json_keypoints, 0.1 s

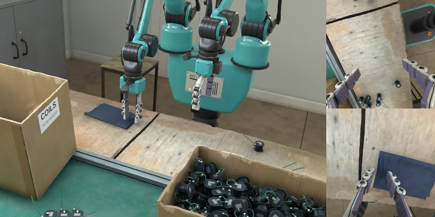R 529 -150 788, 0 0 -100, -8 -100 0, 37. L 538 121 920, 0 0 -100, -100 3 0, 116. Camera 1668 433 1480, -83 -33 -45, -40 91 6
{"right": {"points": [529.2, -150.0, 907.6, 531.6, -121.7, 787.5, 526.9, -178.5, 787.6]}, "left": {"points": [538.3, 121.7, 1040.2, 470.2, 123.3, 920.4, 605.9, 119.6, 920.1]}}

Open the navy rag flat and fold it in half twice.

{"right": {"points": [531.5, -135.2, 919.0, 533.7, -107.1, 799.0, 529.1, -163.5, 799.0]}, "left": {"points": [538.6, 121.7, 1040.0, 470.5, 123.4, 920.2, 606.2, 119.6, 919.9]}}
